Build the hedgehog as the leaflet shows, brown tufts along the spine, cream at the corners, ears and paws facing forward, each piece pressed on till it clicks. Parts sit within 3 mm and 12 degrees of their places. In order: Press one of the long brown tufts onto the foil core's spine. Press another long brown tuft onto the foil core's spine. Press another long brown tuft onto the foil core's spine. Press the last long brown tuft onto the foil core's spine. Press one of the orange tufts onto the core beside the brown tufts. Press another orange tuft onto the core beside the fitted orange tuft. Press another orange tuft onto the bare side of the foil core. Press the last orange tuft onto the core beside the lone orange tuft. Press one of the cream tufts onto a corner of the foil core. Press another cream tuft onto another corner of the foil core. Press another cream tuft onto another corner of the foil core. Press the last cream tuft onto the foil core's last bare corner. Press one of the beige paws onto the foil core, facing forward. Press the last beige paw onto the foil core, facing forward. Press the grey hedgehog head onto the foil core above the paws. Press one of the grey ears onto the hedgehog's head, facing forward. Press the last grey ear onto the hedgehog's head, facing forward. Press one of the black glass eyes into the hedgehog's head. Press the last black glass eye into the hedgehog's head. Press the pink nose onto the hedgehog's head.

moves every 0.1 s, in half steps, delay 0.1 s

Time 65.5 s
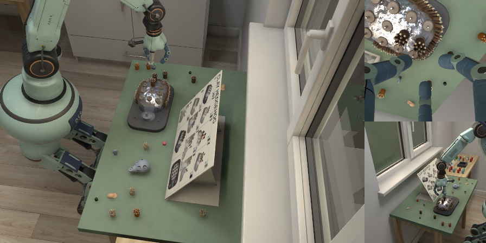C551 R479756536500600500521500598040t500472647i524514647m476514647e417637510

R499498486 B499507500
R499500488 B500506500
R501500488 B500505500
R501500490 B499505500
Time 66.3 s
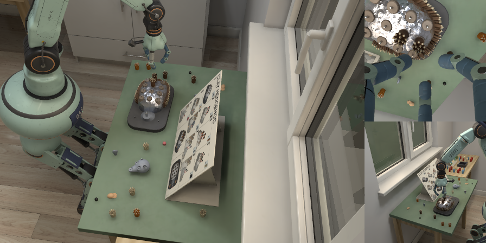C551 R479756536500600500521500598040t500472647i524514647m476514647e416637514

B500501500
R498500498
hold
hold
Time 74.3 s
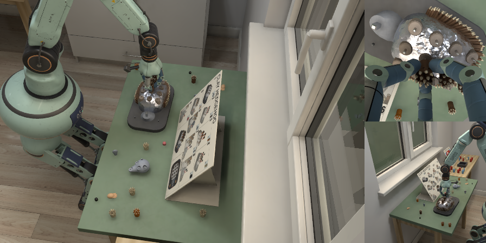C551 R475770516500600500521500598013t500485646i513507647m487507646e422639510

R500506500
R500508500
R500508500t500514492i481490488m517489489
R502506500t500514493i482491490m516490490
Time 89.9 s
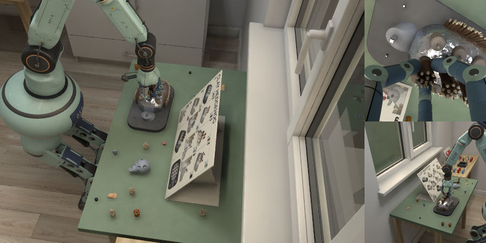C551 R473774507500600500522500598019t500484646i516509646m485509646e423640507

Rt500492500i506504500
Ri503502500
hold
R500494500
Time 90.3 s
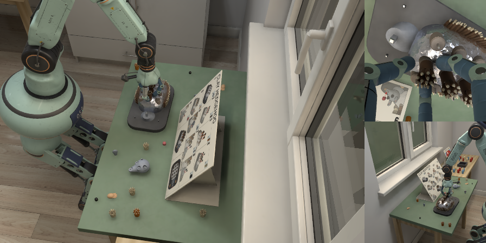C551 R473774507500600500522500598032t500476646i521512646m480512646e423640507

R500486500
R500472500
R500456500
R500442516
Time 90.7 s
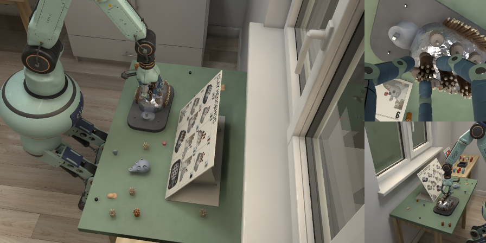C551 R473768507500600500522500598032t500476646i521512646m479512646e418637507

R498436538498504502500
R496454561496510502500
R496478577496514504500i501500500m499500500
R495496587494518505500
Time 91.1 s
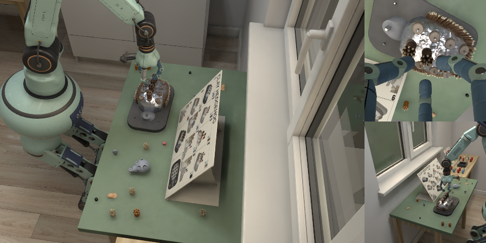C551 R472758520498600497528503596032t500476646i521512646m479512646e412635510

R493506591494520505500t500499500
R493508595494522505500
R495508595495524507500
R495506593495524507500
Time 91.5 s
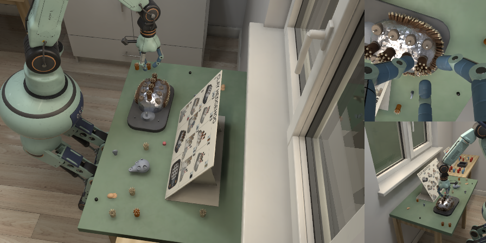C551 R471759540494600492544510589033t500475646i521512646m479512646e417637517

R495504593494524505500t500499500i501501500m499501500
R495504593494524505500
R493506591494524505500
R493518587494524505500
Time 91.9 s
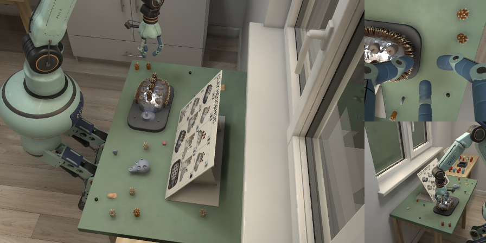C551 R469760560489599488559516579035t500474646i522513646m478513646e424642527

R494534579494524505500
R496558559494522505500
R497578530494520505500
R499580512496520504500
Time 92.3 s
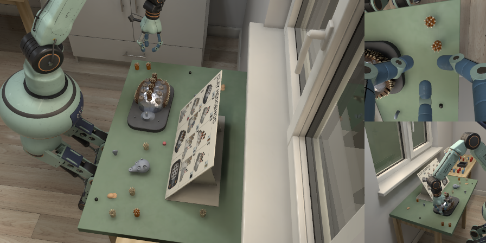C551 R468772573483597485571523567036t500474646i522513646m478513646e433651539

R500566504496518504500
R500544500498512502500
R500528500
R500514500
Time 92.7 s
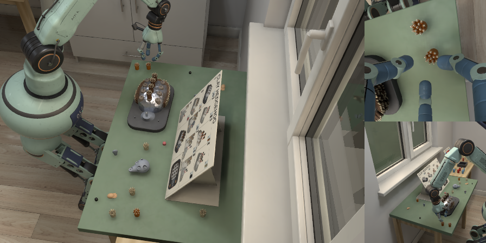C551 R468782574479597485576526559036t500474646i522513646m478513646e438658543

R500504500500500500500
hold
R500500500
hold
R500506500
R498512500
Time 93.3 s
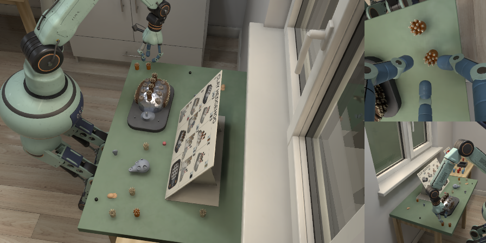C551 R468783574479597485576526559036t500474646i522513646m478513646e439659543

R500524500
R500538502
R500544502500500498500
R500544500
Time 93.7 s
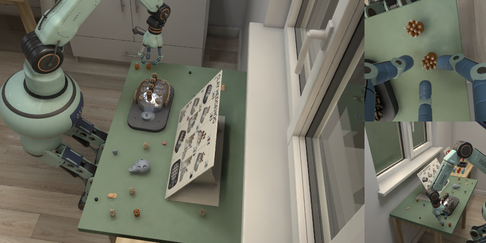C551 R468790574479597485576526559036t500474646i522513646m478513646e441663546

R500534500
R500524500
R500512500
hold
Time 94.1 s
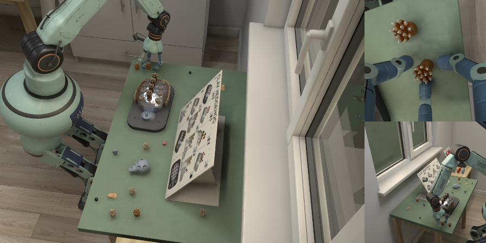C551 R468796574480597484576525559035t500474646i522513646m478513646e444666547

Rt500501501i499500501m501500501
Rt500504501i497498501m503498501
Rm504498500
Rt500506500i495498500m505498500
Rt500506500i495498500m505498500
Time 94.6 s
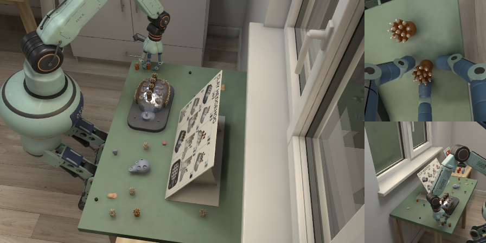C551 R468796574480597485576525559029t500478647i520511647m481511647e443666547

Rt500506500i495498500m504498500
Rt500506500i495497500m504497500
Rt500506500i495497500m504497500
Rt500501499i500500499m504497500
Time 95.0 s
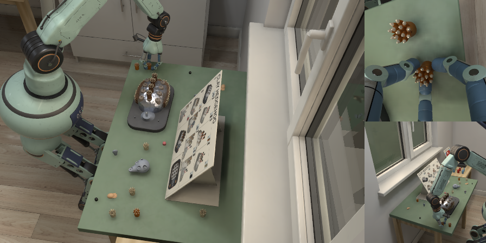C551 R468796574480597485576525559017t500485648i515509647m485508647e443666547

Rt500504498i496498498m503498498
Rt500512494i487492493m512493493
Rt500517492i480488489m517490489
Rt500515492i482489489m517491490
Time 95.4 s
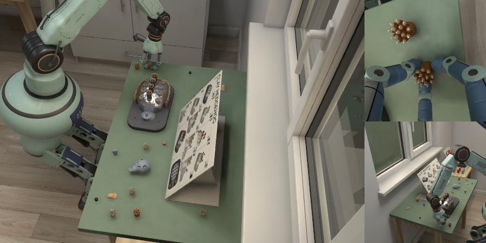C551 R468797574480597485576525559014t500486647i514509647m487507646e444666547

Rt500514493
R500496500
R500488500
R500472500
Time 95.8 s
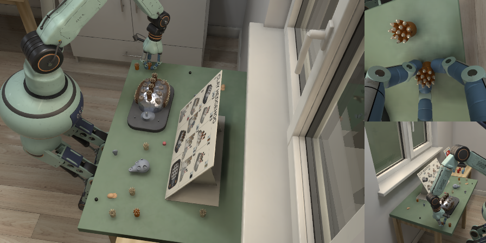C551 R468796574480597485576525559013t500487646i514509647m487507646e443665547

R500454498
R500434498
R502418496
R504414483t500515493i480487488m519491489
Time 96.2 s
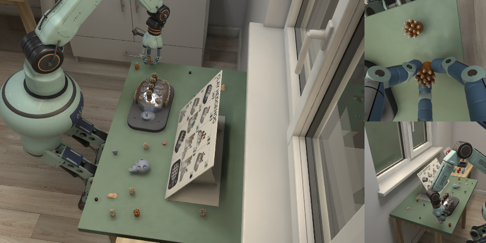C551 R468784574480597485576525559013t500487646i514509647m487507646e437657542

R511416467t500516491i478486486m521489487
R513428448t500518489i476485483m523488484
R514440434498498500500i475485483
R515450426t500518490
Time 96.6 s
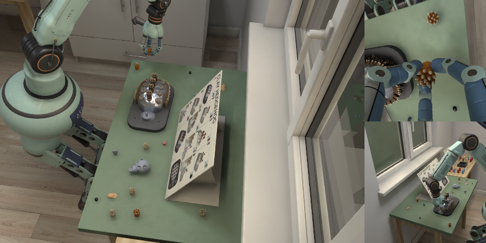C551 R470767565480597485576525560013t500488646i514509647m488507646e431648532

R516458422i476485484
R520470420
R524482415500498500500
R524492415
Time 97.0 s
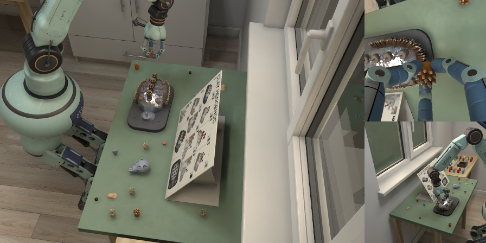C551 R474758547481597485576525560013t500488646i514509647m488507646e427643523

R525498413t500515492i478487486m520490487
R525502413t500517491i476485484m523489485
R524502415498498500500i475485483
R522516419t500515492i477486485m520490487
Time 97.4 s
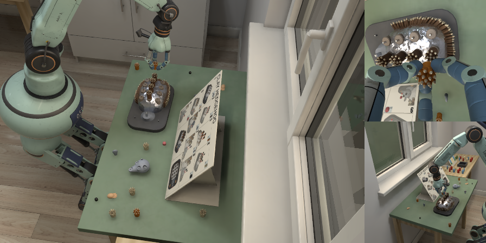C551 R479758528480597485575525561013t500488646i515508647m488508646e428643516

R521536430t500517490i475486483m522489485
R513548452m523488485
R504552481
R498542498t500516491m522489485
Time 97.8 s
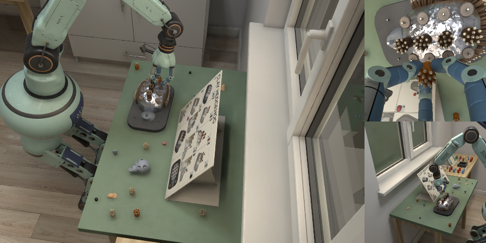C551 R483766515480597485575525561013t500488646i514509647m488508646e434647513

R500528500t500511495i481489489m517492491
R500516498
R500504500500500498500i480489488
R500500500m517492490
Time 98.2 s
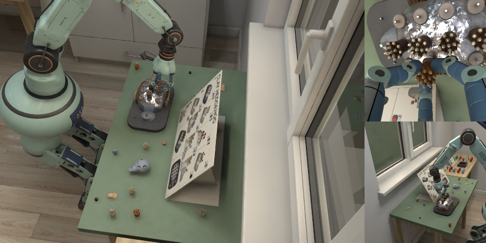C551 R483772515481597484575525561013t500487646i514508647m488508646e436648514

hold
hold
R500500500504500498500
R500500498508500495500
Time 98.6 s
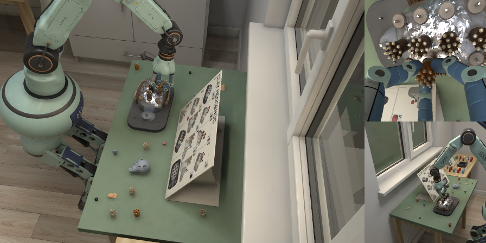C551 R483772515481597484575524561013t500487646i514509647m488508646e435648513

R502500496507500493500
R502500496506500495500
R500500498506500497500
R500502500
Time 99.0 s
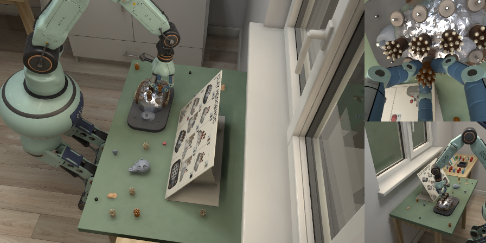C551 R483772514485598489576518562013t500487646i514509647m488508646e434646512

R500504498
R500506500
R500506500
R502508500t501513494m518493490
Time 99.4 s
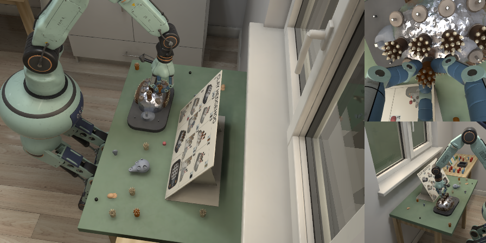C551 R483772514485598490576517563013t500487646i514508647m488507646e434647512

R502508500t501515493i477488486m520492488
R502508500t501517491i475487483m522490486
R502506500500500498500t501518490i473486482m523489485
R502506500t501518490
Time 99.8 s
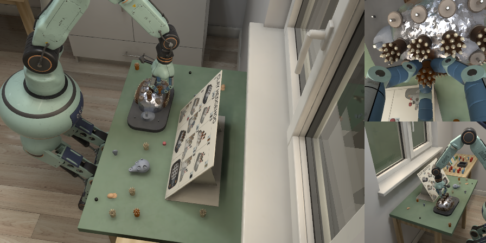C551 R483774514485598490576517563013t500487647i515508647m488507646e435647512

R502506500t501518490i474487482
R502508500t501518490
R502510500
R500500500
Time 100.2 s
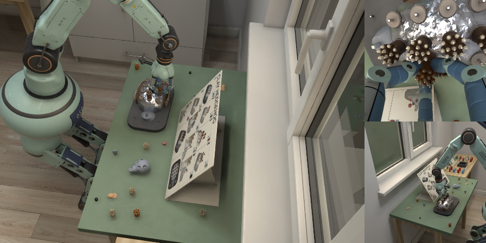C551 R483775514486599490576517563012t500487647i515508646m488507646e435648512

R502500500
hold
hold
hold
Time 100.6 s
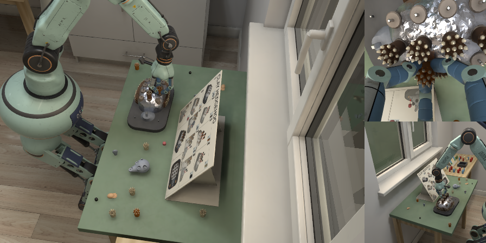C551 R483775514486599490576517563013t500487647i515508646m488507646e435648512

Rt501518490m522490485
Rt501518490
Rt501518490
R502500500t501518490m522490486
Rt501518490
R502498502t501518490i473488483
Rt501518490
R500500500t501518490
R502500500t502518490
Rt502518490
Rt502518490
Rt502518490
Rt502518490
R502500502t501515492i477489486m519491489
Rt501506497i490495495m508496496
Rt500499500i501500500m499500500
Rt500498500i502502500m498502500
Rt500496500i503503500m497503500
